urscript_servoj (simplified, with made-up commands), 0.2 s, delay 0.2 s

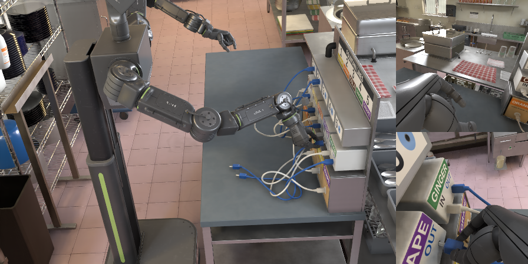R joints 61 19 -60 58 20 -76 159, 728 -200 194, 74 23 -63, -12 -88 -45, 4, tips 12 27 104, 13 50 105, 6 37 53, -8 36 47, -18 35 43. L joints 32 111 -51 133 31 -24 133, 445 365 332, 45 -54 -71, -76 -65 1, 15, tips 13 -20 104, 13 -59 105, 5 -36 63, -8 -34 55, -18 -33 50. Torso joints 815. Base. Camera 428 -1563 1178, -7 83 -55, 100 3 -9
right: servoj([1.0663, 0.3235, -1.0470, 1.0135, 0.3529, -1.3223, 2.7687])
right: rq_move(243)
right: set_thumb([0.012, 0.027, 0.104])
right: set_index([0.013, 0.050, 0.105])
right: set_middle([0.006, 0.037, 0.053])
right: set_ring([-0.008, 0.036, 0.047])
right: set_little([-0.018, 0.035, 0.043])
left: servoj([0.5503, 1.9434, -0.8888, 2.3294, 0.5446, -0.4217, 2.3148])
left: rq_move(209)
left: set_thumb([0.013, -0.020, 0.104])
left: set_index([0.013, -0.059, 0.105])
left: set_middle([0.005, -0.036, 0.063])
left: set_ring([-0.008, -0.034, 0.055])
left: set_little([-0.018, -0.033, 0.050])
set_torso([0.815])
set_base([0.000, 0.000, 0.0000])

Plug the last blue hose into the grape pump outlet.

right: servoj([1.0831, 0.2989, -1.0450, 0.9550, 0.3514, -1.2957, 2.7536])
right: rq_move(255)
right: set_thumb([0.018, 0.055, 0.091])
right: set_index([0.019, 0.023, 0.092])
right: set_middle([0.006, 0.038, 0.053])
right: set_little([-0.018, 0.034, 0.043])
left: servoj([0.5452, 1.9394, -0.8833, 2.3258, 0.5486, -0.4233, 2.3106])
left: rq_move(210)
left: set_little([-0.018, -0.033, 0.049])
set_base([0.000, 0.000, 0.0002])
